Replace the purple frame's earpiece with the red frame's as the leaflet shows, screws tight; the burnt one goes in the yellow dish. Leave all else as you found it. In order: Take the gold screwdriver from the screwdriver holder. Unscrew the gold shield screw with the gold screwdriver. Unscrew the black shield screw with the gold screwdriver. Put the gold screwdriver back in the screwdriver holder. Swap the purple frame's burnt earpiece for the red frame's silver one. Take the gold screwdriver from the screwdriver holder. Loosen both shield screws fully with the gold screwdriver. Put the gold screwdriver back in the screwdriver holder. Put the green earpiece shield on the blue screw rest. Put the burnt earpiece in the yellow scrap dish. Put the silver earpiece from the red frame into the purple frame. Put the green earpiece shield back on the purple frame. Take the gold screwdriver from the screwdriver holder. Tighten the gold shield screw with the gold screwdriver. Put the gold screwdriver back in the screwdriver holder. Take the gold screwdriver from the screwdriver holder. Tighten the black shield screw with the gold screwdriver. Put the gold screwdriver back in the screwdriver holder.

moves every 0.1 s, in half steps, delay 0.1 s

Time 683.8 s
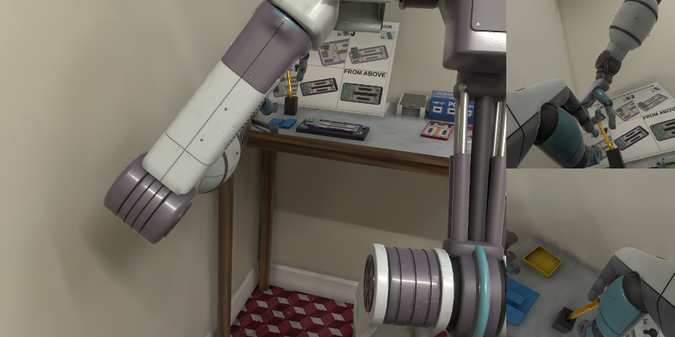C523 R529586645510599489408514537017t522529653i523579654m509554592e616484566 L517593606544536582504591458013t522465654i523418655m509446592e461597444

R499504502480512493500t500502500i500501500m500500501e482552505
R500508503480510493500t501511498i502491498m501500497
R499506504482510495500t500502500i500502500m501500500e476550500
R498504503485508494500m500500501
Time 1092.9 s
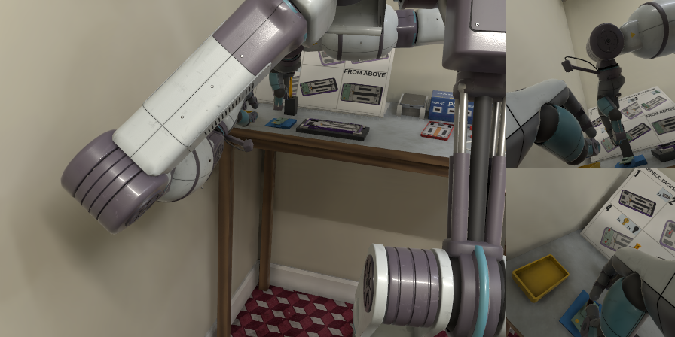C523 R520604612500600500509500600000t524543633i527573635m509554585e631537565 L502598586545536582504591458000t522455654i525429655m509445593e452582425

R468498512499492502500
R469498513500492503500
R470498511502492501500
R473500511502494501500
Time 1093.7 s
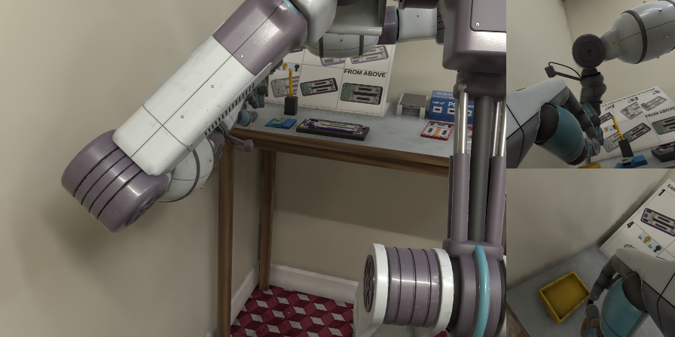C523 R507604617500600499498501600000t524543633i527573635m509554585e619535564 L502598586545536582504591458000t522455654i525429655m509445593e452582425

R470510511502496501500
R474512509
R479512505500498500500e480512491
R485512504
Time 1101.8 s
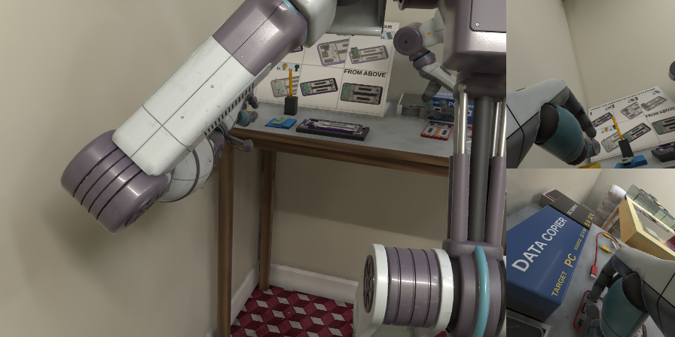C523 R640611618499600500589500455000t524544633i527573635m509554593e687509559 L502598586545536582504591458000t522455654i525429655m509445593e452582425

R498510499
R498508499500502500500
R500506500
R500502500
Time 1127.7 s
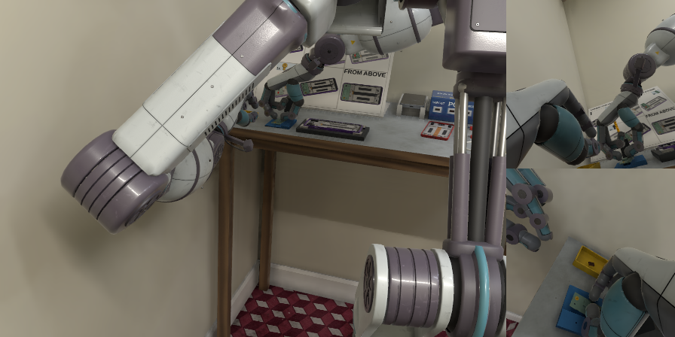C523 R522612614497600500412497547000t524545633i527573636m508554593e647514569 L502598586545536582504591458000t522455654i525429655m509445593e452582425

hold
R501500498
Rt500497501
R501504498
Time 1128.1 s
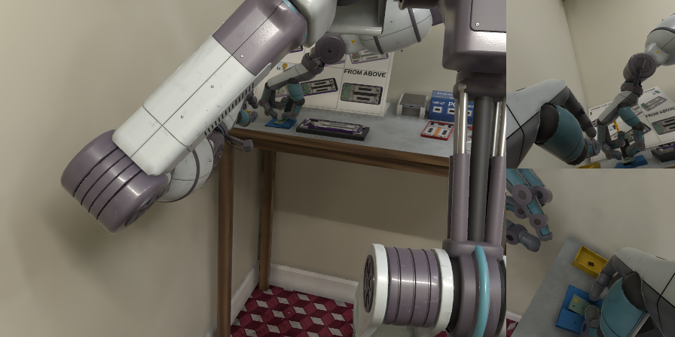C523 R522612614497600500412497547002t524542634i527574636m508554593e647513569 L502598586545536582504591458000t522455654i525429655m509445593e452582425

R501506498
R501506498
R500508497
hold
hold
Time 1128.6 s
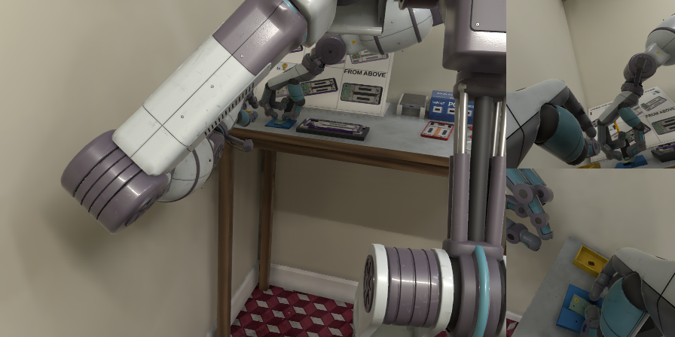C523 R523612613497600501412497547002t524542633i527574636m508554593e648514569 L502598586545536582504591458000t522455654i525429655m509445593e452582425

R500506500t501498502
hold
hold
R498502499t501499502
R498500499
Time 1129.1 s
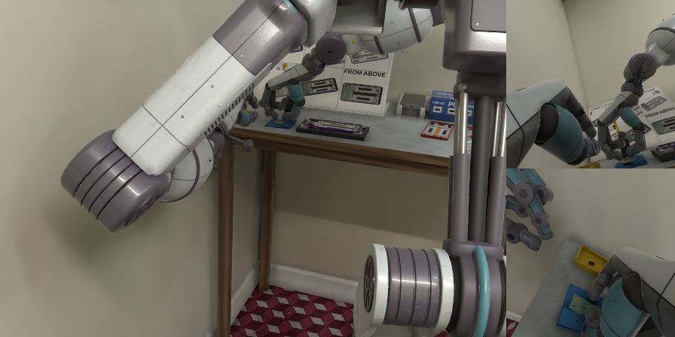C523 R523612613497600501412497547002t524542633i527574636m508554593e648514569 L502598586545536582504591458000t522455654i525429655m509445593e452582425

R498496499
R500494500
R501494498
Rt500501499
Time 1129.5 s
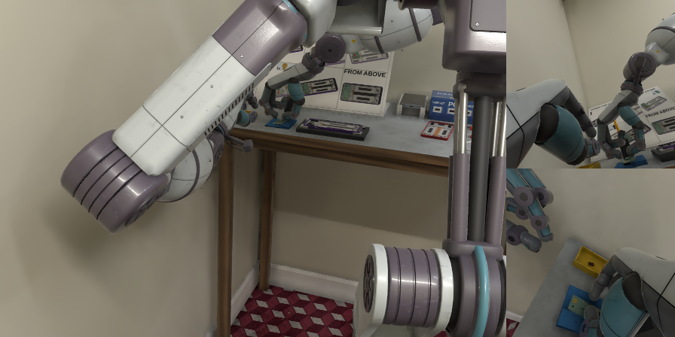C523 R523611613497600500412497547002t525541635i527574636m508554593e648513569 L502598586545536582504591458000t522455654i525429655m509445593e452582425

R503498500
R504500498
R504502498
R503504500
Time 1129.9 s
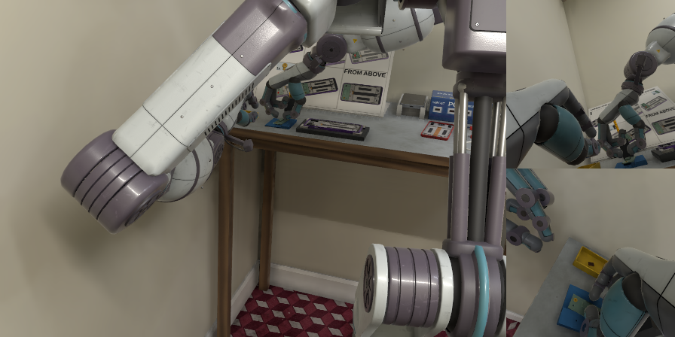C523 R523611613497600500412497547002t525542634i527574636m508554593e649513569 L502598586545536582504591458000t522455654i525429655m509445593e452582425

R500506500
R500506500
R500504500
hold
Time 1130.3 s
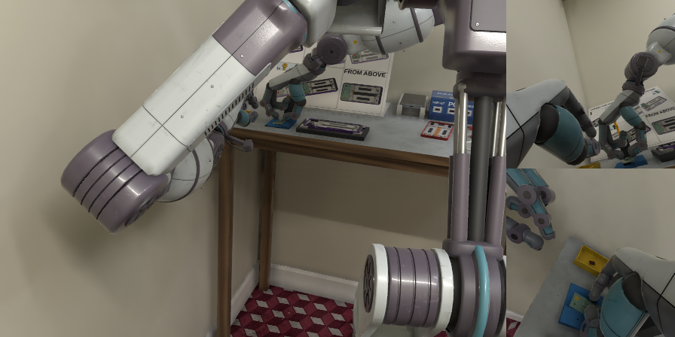C523 R523612613497600500412497547002t525542634i527574636m508554593e649513569 L502598586545536582504591458000t522455654i525429655m509445593e452582425

hold
R500502500
R500504500
R500504500
R500504500
hold
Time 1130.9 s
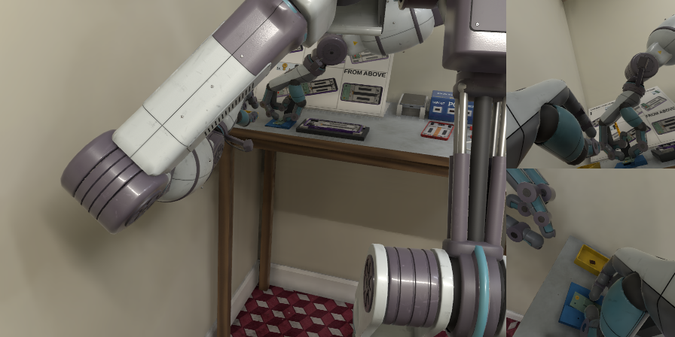C523 R523613613497600500412497547002t525542634i527574636m508554593e649514569 L502598586545536582504591458000t522455654i525429655m509445593e452582425

hold
hold
Rt499500500
Ri499501500
R500504500
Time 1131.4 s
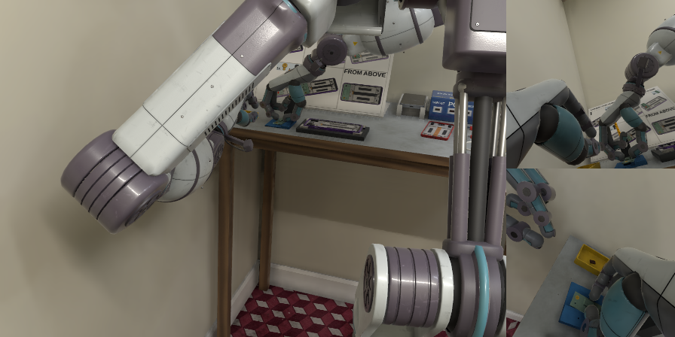C523 R523613613497600500412497547001t524542634i527574636m508554593e648514569 L502598586545536582504591458000t522455654i525429655m509445593e452582425

Rt500502500i500498500
Rt500505500i500495500
hold
Rt500504500i500495500
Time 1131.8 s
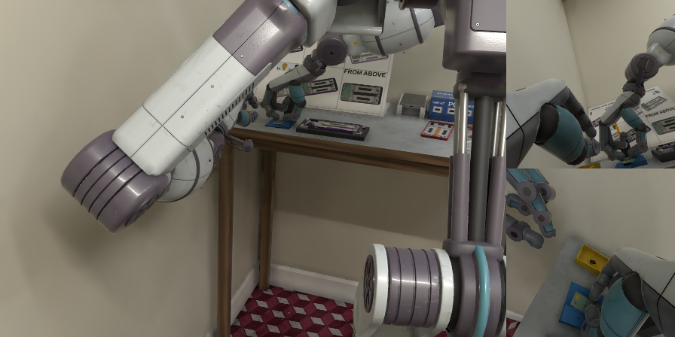C523 R523613613497600500412497547000t524544633i527572635m508554593e648514569 L502598586545536582504591458000t522455654i525429655m509445593e452582425

Rt500501499i500499499m500500499
Ri500498498m500500496
hold
Rm500500496
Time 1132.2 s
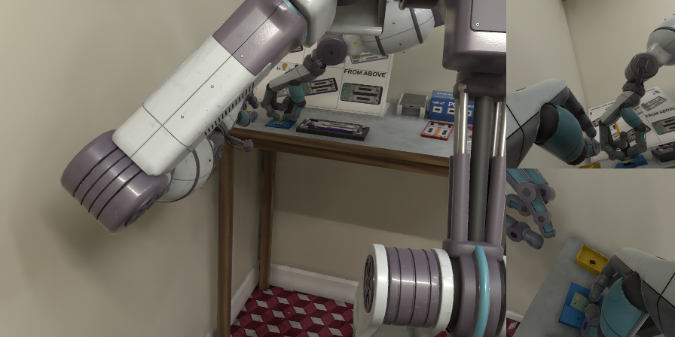C523 R523613613497600500412497547000t524544634i527571635m508554592e648514569 L502598586545536582504591458000t522455654i525429655m509445593e452582425

Rm500500496
hold
hold
Rt501503499m500500498
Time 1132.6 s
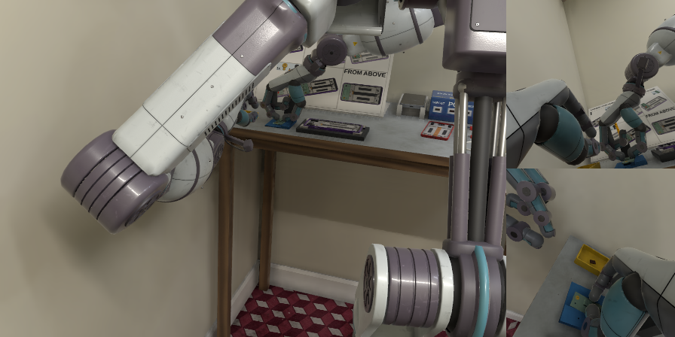C523 R523613613497600500412497547000t524544633i527571635m508555586e648514569 L502598586545536582504591458000t522455654i525429655m509445593e452582425

Rm500500497
Ri501497499m500500497
Rm500500497
hold
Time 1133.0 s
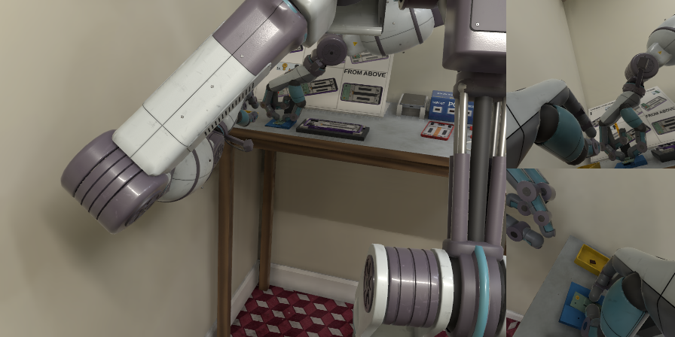C523 R523613613497600500412497547000t524544633i527571635m508555583e648514569 L502598586545536582504591458000t522455654i525429655m509445593e452582425

Ri500497499m500501498
hold
hold
R500502500
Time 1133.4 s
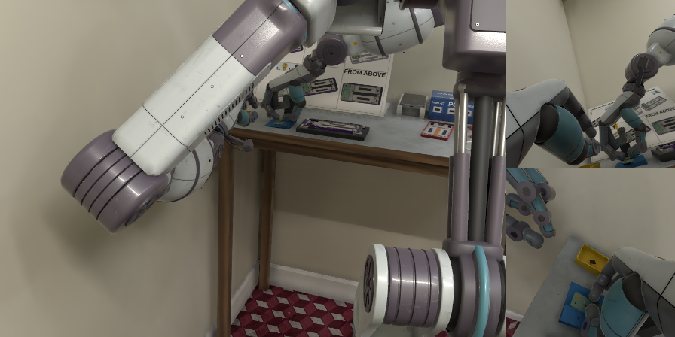C523 R523613613497600500412497547000t524544633i527571635m508556581e648514569 L502598586545536582504591458000t522455654i525429655m509445593e452582425

R500500500
R500498500
hold
R500496500
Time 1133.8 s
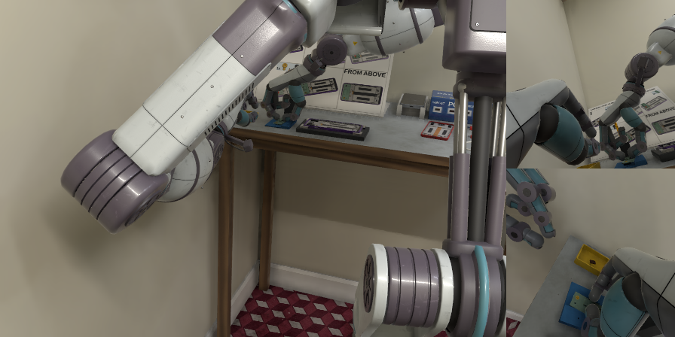C523 R523613613497600500412497547000t524544633i527571635m508556581e649514569 L502598586545536582504591458000t522455654i525429655m509445593e452582425

R500496500
R500494500
R501494498
R500492500
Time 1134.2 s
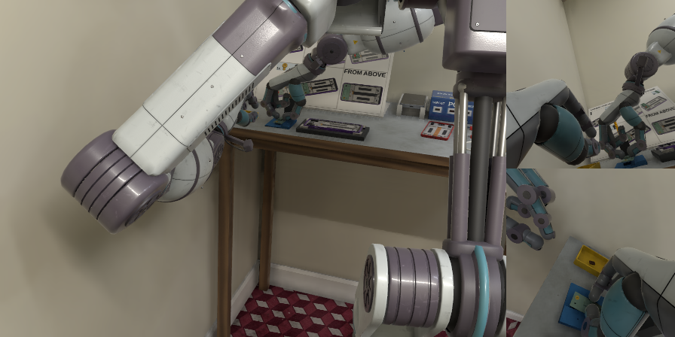C523 R523612613497600500412497547000t524544634i527571635m508556581e649513569 L502598586545536582504591458000t522455654i525429655m509445593e452582425

R500492500
R500494500
hold
hold
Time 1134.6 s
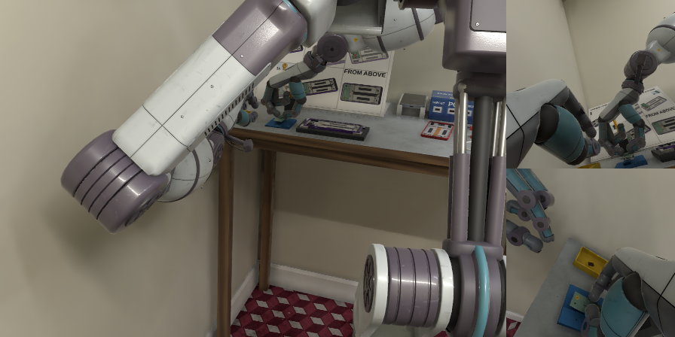C523 R523610613497600500412497547000t524544634i527571635m508556581e649512569 L502598586545536582504591458000t522455654i525429655m509445593e452582425

R500494500
R503488500
R504486498
R504486498500498500500t500504498
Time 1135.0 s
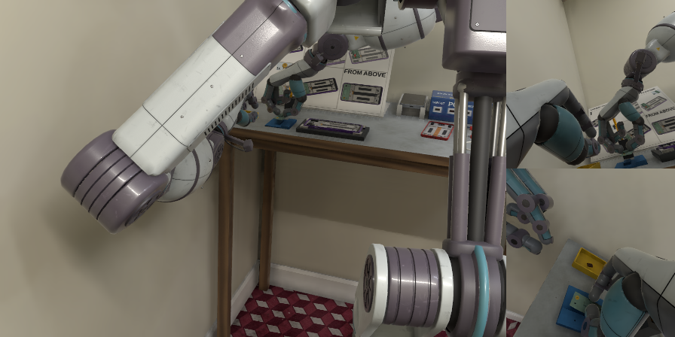C523 R524609613497600500412497547000t524544634i527571635m508556581e650511569 L502598586545536582504591458000t522455654i525429655m509445593e452582425

R507486497
R509488497500498500500
R512494496
R512496496500496500500
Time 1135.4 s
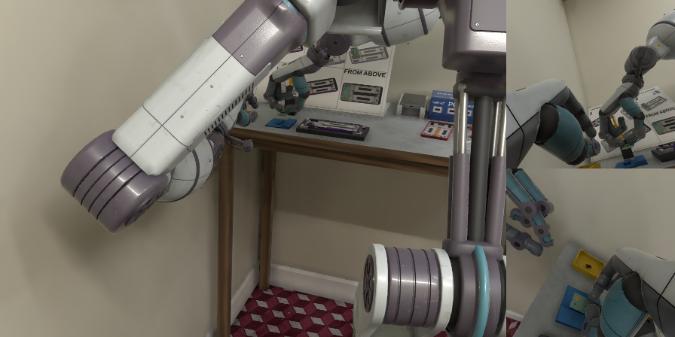C523 R525606612497600501411497546000t524544633i527571635m508556581e652509569 L502598586545536582504591458000t522455654i525429655m509445593e452582425

R517496493
R523496492498496499500
R527498489498496499500
R528500485500494500500
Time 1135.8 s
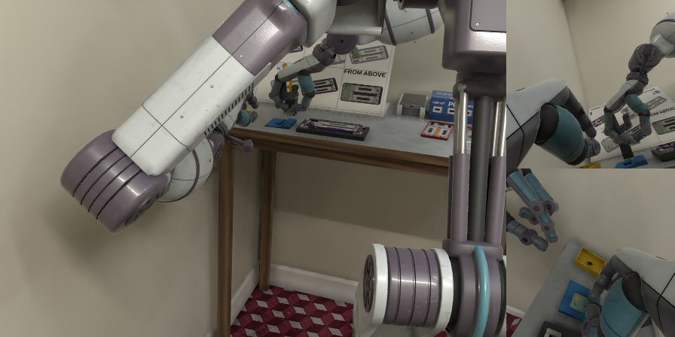C523 R530605611497600500410497544000t524544633i527571635m508556581e655508568 L502598586545536582504591458000t522455654i525429655m509445593e452582425

R530500485500494500500
R529498486500496500500
R529500486500496500500e526488494
R529502486498496499500
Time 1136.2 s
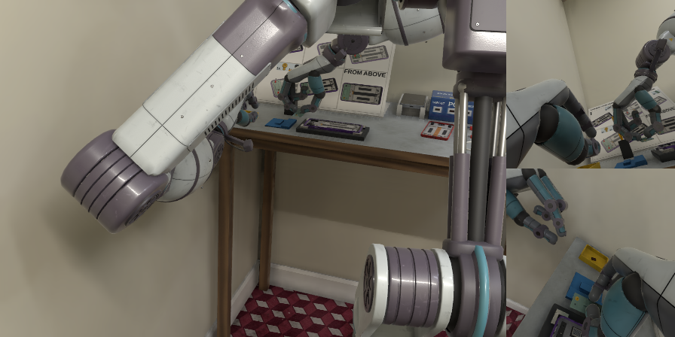C523 R536605607497600501409497540000t524544633i527571635m508556581e662507567 L502598586545536582504591458000t522455654i525429655m509445593e452582425

R525500488498496499500
R521502490498496499500
R516500494
R512504494500498500500
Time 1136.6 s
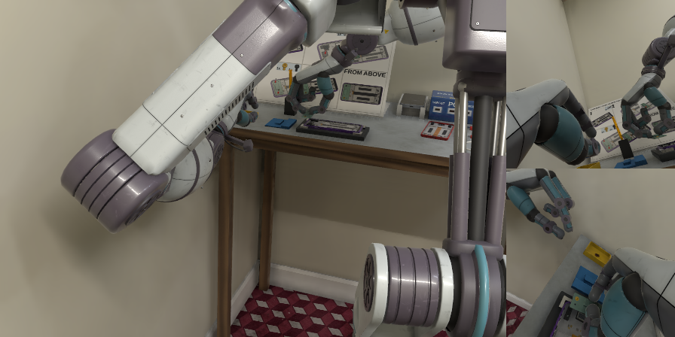C523 R541605605497600500407497538000t524544633i527571635m508556581e667506566 L502598586545536582504591458000t522455654i525429655m509445593e452582425

R511506495
R509510497499498502500
R507510497
R507510497
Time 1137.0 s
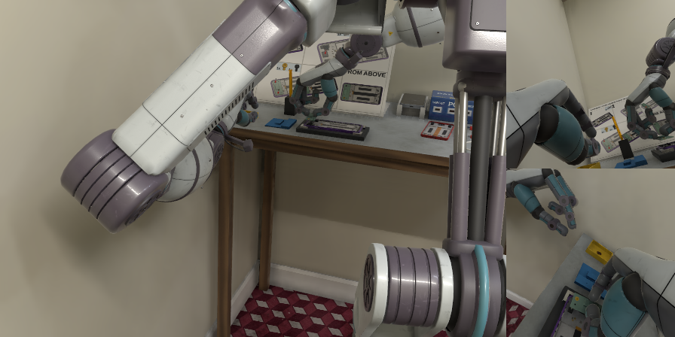C523 R543607604497600500407497536000t524544633i527571635m508556581e669506565 L502598586545536582504591458000t522455654i525429655m509445593e452582425

hold
hold
hold
R499502502
R500502503498502499500
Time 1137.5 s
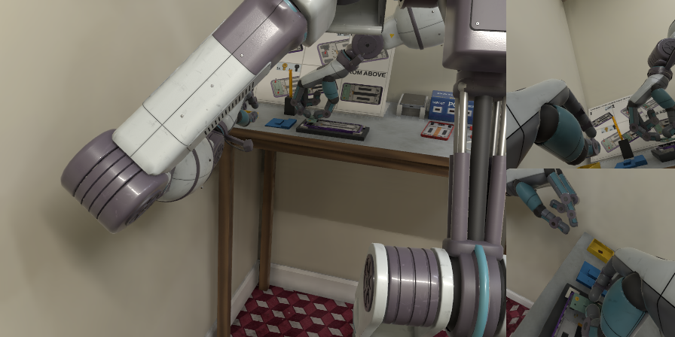C523 R544608604496600500407497536000t524544633i527571635m508556581e670507565 L502598586545536582504591458000t522455654i525429655m509445593e452582425

R500504503496504499500
R499504502496504502500
R500506500496504502500
R502504501497504500500
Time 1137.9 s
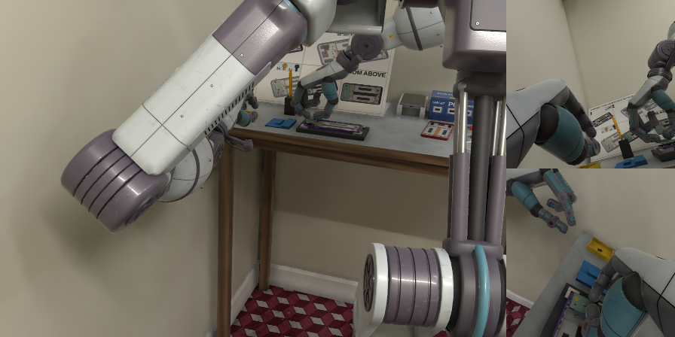C523 R544609604496600497408497539000t524544633i527571635m508556581e670508565 L502598586545536582504591458000t522455654i525429655m509445593e452582425

hold
hold
hold
R498502499499500502500
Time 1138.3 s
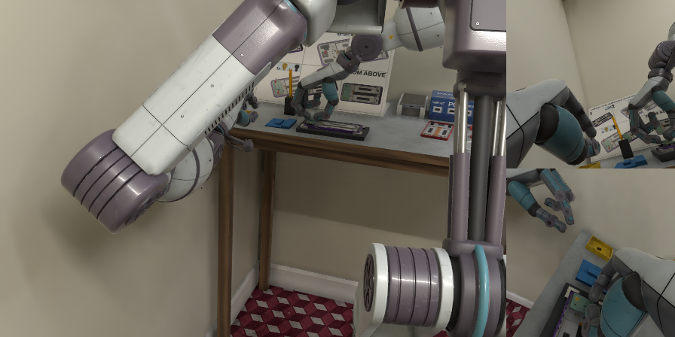C523 R544609604496600496408498540000t524544633i527571635m508556581e670509565 L502598586545536582504591458000t522455654i525429655m509445593e452582425

hold
R499504502
hold
hold
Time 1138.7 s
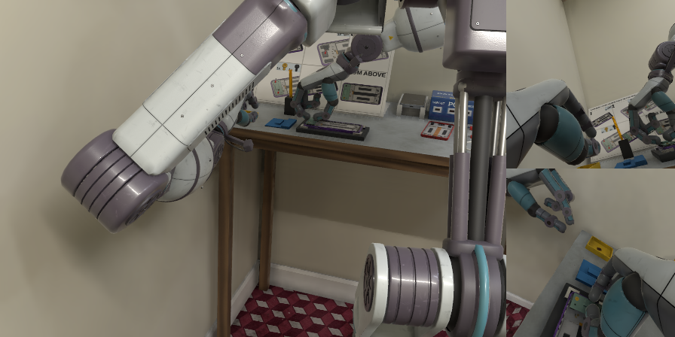C523 R544609604495600496408497540000t524544633i527571635m508556581e670509565 L502598586545536582504591458000t522455654i525429655m509445593e452582425

hold
hold
R498502499
hold
R500504500
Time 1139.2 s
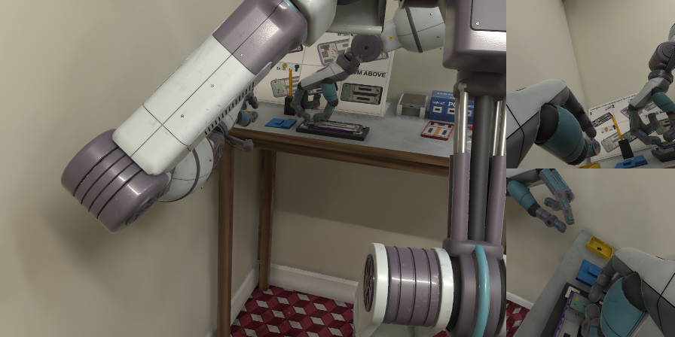C523 R544610604495600496409497540000t524544633i527571635m508556581e670509565 L502598586545536582504591458000t522455654i525429655m509445593e452582425

R500506500
hold
hold
hold
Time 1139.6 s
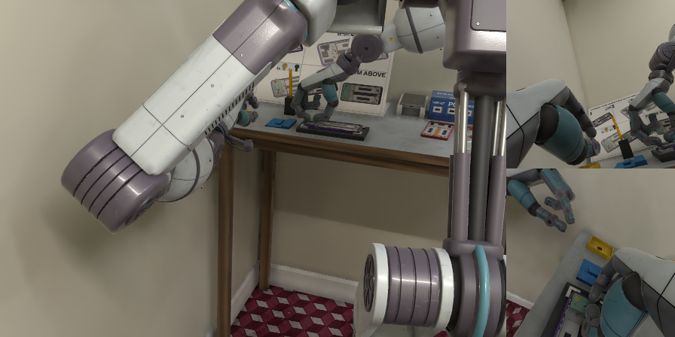C523 R544610604495600496409497540000t524544633i527571635m508556581e670510565 L502598586545536582504591458000t522455654i525429655m509445593e452582425

Rt501502499i500498499
Rt500501500i500500501
Rt500499500i500501500
Rt500499500
Rt500498500i500502500
R500502500
Ri500502500
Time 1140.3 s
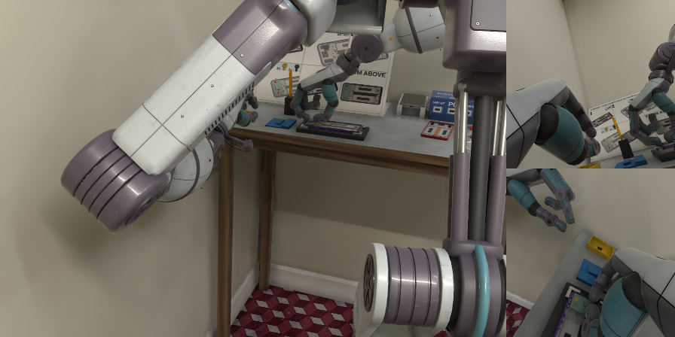C523 R544610604495600496408497540001t524543633i527572635m508556581e670510565 L502598586545536582504591458000t522455654i525429655m509445593e452582425

Ri499502500
Rt500498501
hold
R500500500
R500498500i500499500
R500496500t500498501
R500494500t500498501
R500492500t500501500i500501500m500499504
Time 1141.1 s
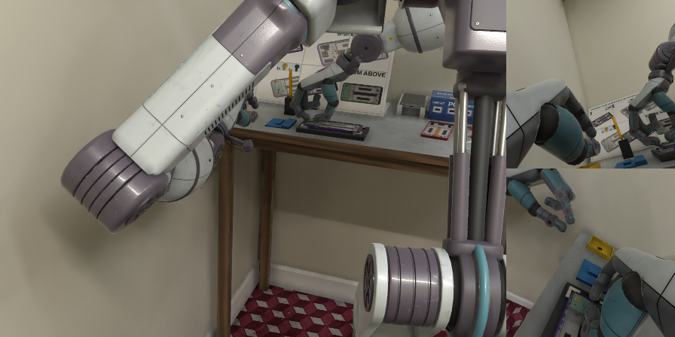C523 R544610604495600496408497540003t524541633i527573635m508556581e670510565 L502598586545536582504591458000t522455654i525429655m509445593e452582425

R500490500m500499507
R500486500m500500507
R500480500m500500507
R500476500m500499504
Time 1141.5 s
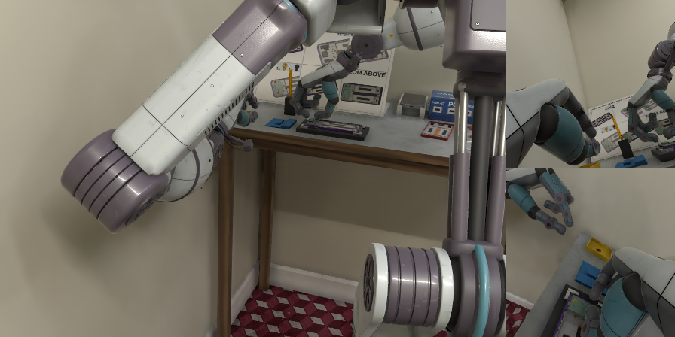C523 R544608604495600496408497540002t524542634i527574635m508555587e670508565 L502598586545536582504591458000t522455654i525429655m509445593e452582425

R499474502m500500504
R497474500m500500502
R498476499
R500482500e500484500
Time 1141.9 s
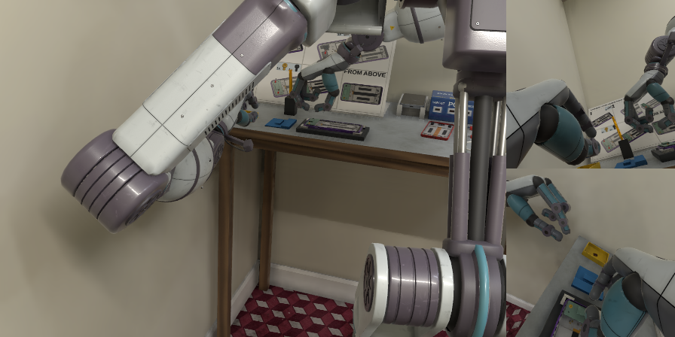C523 R543602604495600496408497540002t524542634i527574635m509554592e671505565 L502598586545536582504591458000t522455654i525429655m509445593e452582425

hold
hold
hold
hold
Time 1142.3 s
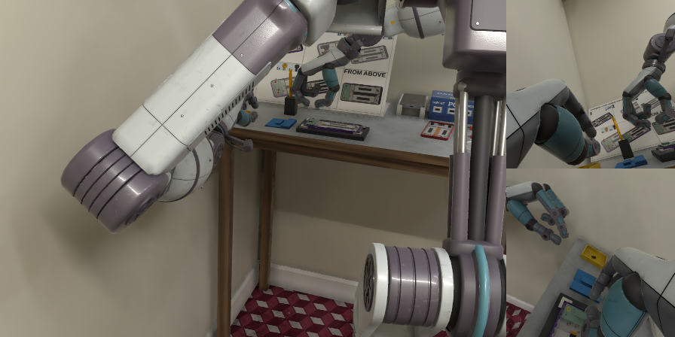C523 R543600604495600496408497540002t524542634i527574635m509554592e671503565 L502598586545536582504591458000t522455654i525429655m509445593e452582425

R499484504500504500500
R498468510500506500500
R496456517501508498500
R495456521500510497500
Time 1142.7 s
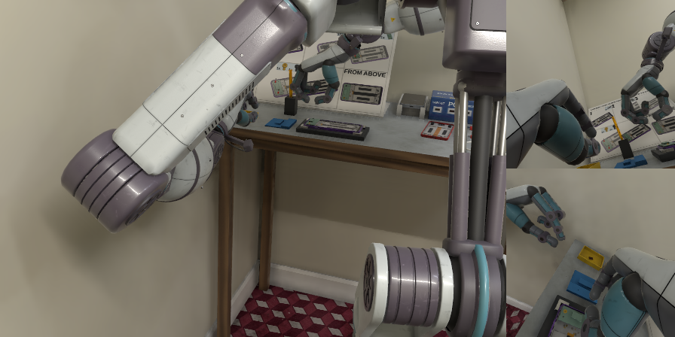C523 R543596605495600496409497542002t524542634i527574635m509554592e671501565 L502598586545536582504591458000t522455654i525429655m509445593e452582425

R492454526500510497500
R489456529501512498500
R489456534502514497500e479462502
R486454537502514497500
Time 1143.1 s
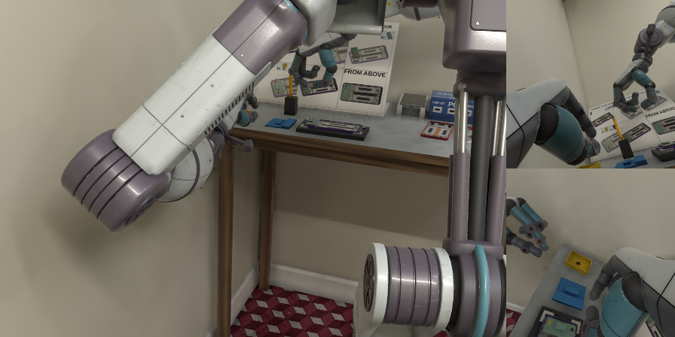C523 R542587611496600497413499549002t524542634i527574635m509554592e669495565 L502598586545536582504591458000t522455654i525429655m509445593e452582425

R481452541502514497500
R477454547502516497500
R476460552502516497500
R476468552502516497500
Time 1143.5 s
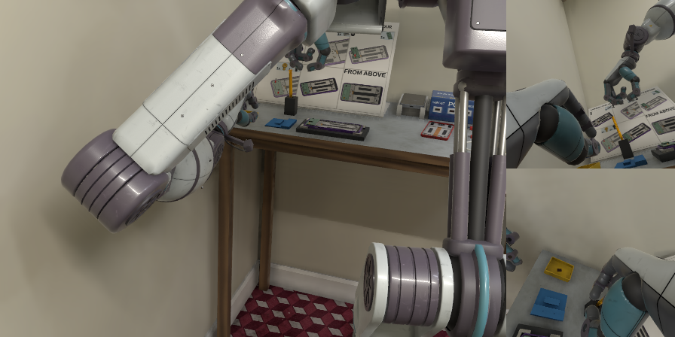C523 R538577620499600498419500559002t524542634i527574635m509554592e662488566 L502598586545536582504591458000t522455654i525429655m509445593e452582425

R477478550502516497500
R480488550502514497500e455490505
R483496549501512498500
R482500546501510498500
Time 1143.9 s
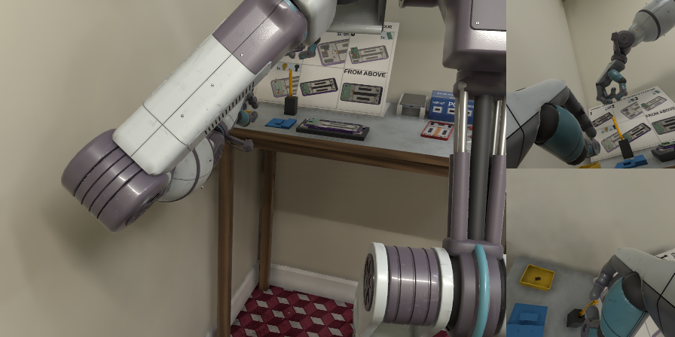C523 R533572631501600498426502568002t524542634i527574635m509554592e653486567 L502598586545536582504591458000t522455654i525429655m509445593e452582425

R486506544501508498500
R490506539504508498500
R494502523
hold
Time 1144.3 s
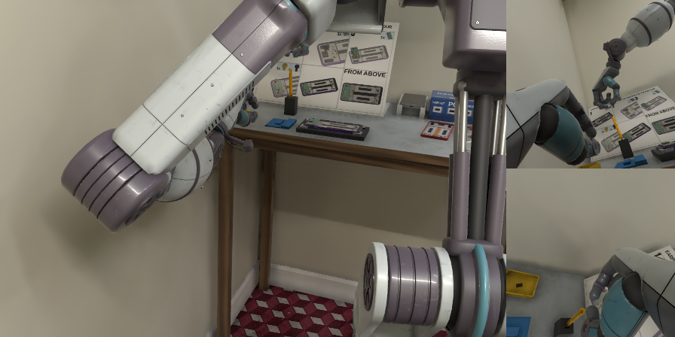C523 R530573641502600499431502573002t524542634i527574635m509554592e644488568 L502598586545536582504591458000t522455654i525429655m509445593e452582425

hold
hold
Ri500500501
Rt501496505i499506507
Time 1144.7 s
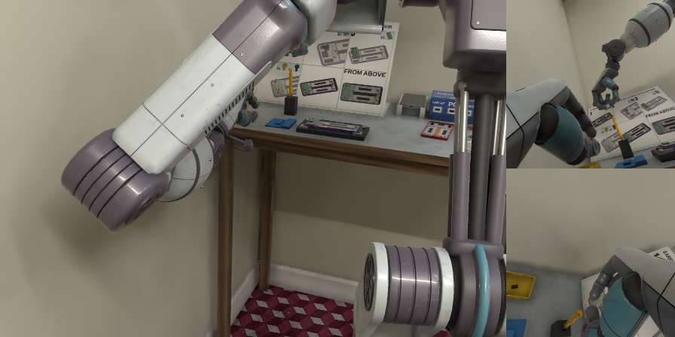C523 R530572641502600500432502573002t524542634i527574635m509554592e644488568 L502598586545536582504591458000t522455654i525429655m509445593e452582425

Rt500481516i496522517
Rt501465520i495542518
Rt499454512i497542509
Rt500466503
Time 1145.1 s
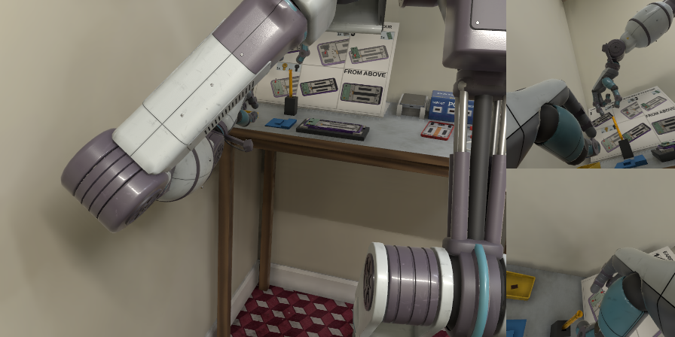C523 R530572641502600500431502573046t524516653i522609656m509554592e644488568 L502598586545536582504591458000t522455654i525429655m509445593e452582425

Rt497480498i500514497
hold
Rt498495499
hold
R500502500t500506501i500498501
R500504500t500509502i500495502
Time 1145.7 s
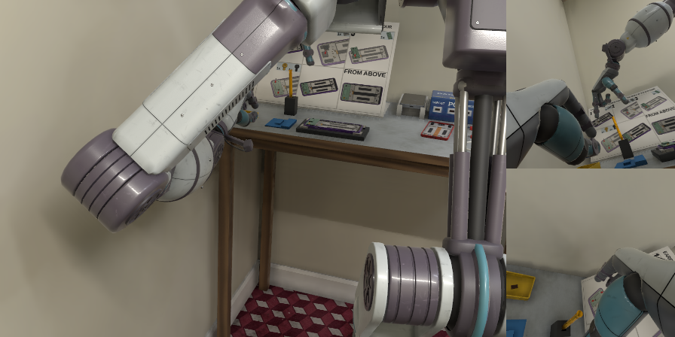C523 R530572641502600500431502573086t521486652i522630653m509554592e644488568 L502598586545536582504591458000t522455654i525429655m509445593e452582425

R500508500t500511501i500492502
R500510500t500510500i500490501
R498514499t500510500i500490500
R500516497t500510500i500490500
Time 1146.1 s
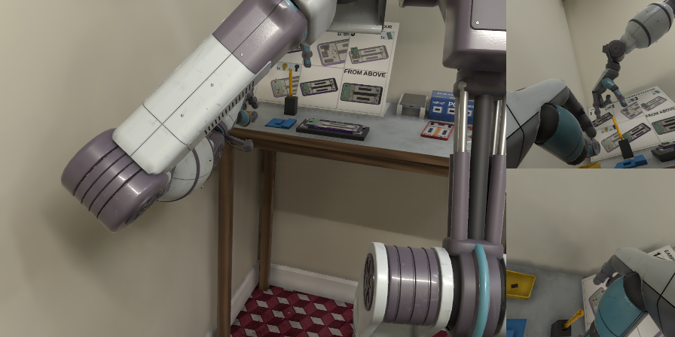C523 R530574641502600500431502573068t522499654i522621655m509554592e644489568 L502598586545536582504591458000t522455654i525429655m509445593e452582425

R501518498t500511500i500491500
R501520498t500511500i500490500
R501522498t500510500i500489500e503522502
R501524498t500509500i500489500
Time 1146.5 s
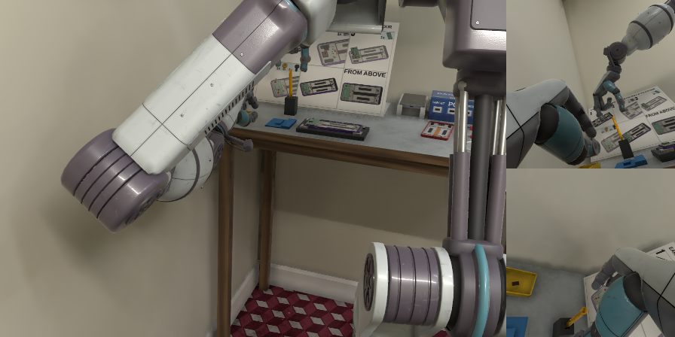C523 R530577641502600500432502573049t522512653i522608655m509554592e644491569 L502598586545536582504591458000t522455654i525429655m509445593e452582425

R503524500t500509500i500489500
R502520501t500508500i500490500
R503520500t500509500i501489500
R501518498t500509500i501493500
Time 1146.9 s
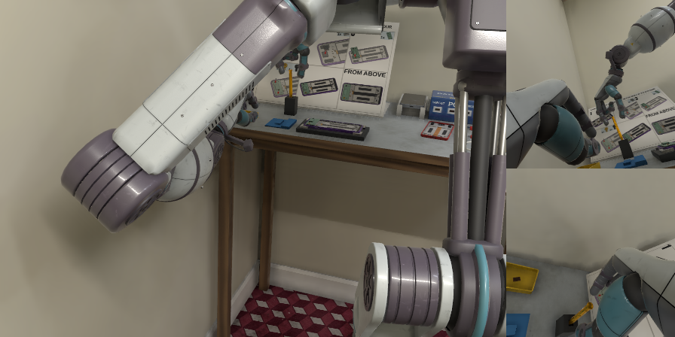C523 R531582640502600500431502573031t521523654i522594655m509554592e644495569 L502598586545536582504591458000t522455654i525429655m509445593e452582425

R501516498t500504500i501495500
R501512498t500503500i500496500
R501508498i500498500
Rt500505499i500495499m500500498
